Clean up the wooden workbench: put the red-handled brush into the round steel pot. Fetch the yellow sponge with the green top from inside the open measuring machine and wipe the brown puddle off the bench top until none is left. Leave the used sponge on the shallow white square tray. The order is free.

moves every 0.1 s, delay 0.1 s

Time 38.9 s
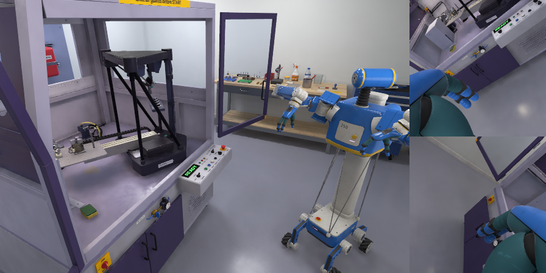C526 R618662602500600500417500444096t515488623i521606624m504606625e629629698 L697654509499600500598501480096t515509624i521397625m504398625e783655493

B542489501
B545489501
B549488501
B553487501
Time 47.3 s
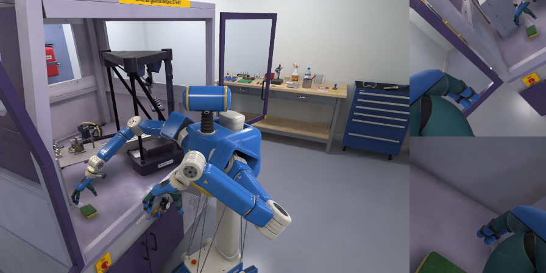C526 R318745542500600500424500435096t515492624i521602625m504602625e388658609 L459654414500600500599500484096t515509624i521397625m504398625e548655402

R498526501
R496529500
R498530500500501500500
R499526500
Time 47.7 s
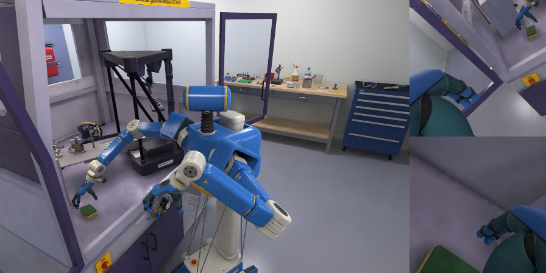C526 R317756542501600500423501436096t515492624i521602625m504602625e387666605 L459654414500600500599500484096t515509624i521397625m504398625e548655402

R500522500
R501520501
R501517501
R501515501
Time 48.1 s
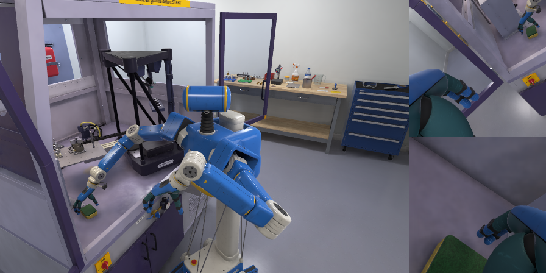C526 R317765542501600500423501436096t515492624i521602625m504602625e387672602 L459654414500600500599500484096t515509624i521397625m504398625e548655402

R500508501
hold
hold
Rt500507500i500497500m500494500
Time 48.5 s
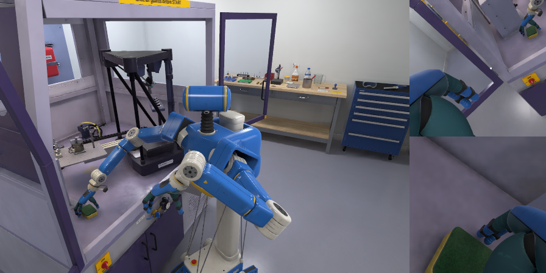C526 R317769542500600500423501436096t515492624i521602625m504602625e387673601 L459654414500600500599500484096t515509624i521397625m504398625e548655402

Rt500513500i500490500m500488500
Rt500512500i500489500m500488500
Rt500512500i500490500m500488500
Rt500513500i500490500m500488500
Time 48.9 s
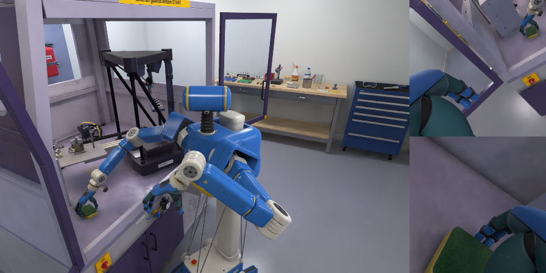C526 R317769542500600500423501436072t515504624i521592626m504591625e387673601 L459654414500600500599500484096t515509624i521397625m504398625e548655402

Rt500513500i500489500m500488500
Rt500512500i500490500m500488500
Rt500510500i500489500m500488500
Rt500499500i500499500m500499500
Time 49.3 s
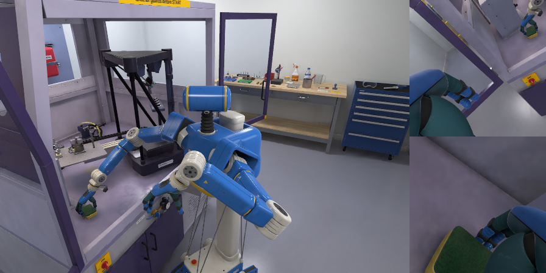C526 R317769542500600500423501436051t516514625i521580626m504580626e387673601 L459654414500600500599500484096t515509624i521397625m504398625e548655402

Rt500512498i500493498m500495498
Rt501525495i500486497m500491497
Rt502533492i500480496m500487497
Rt502529492i500482496m500487497
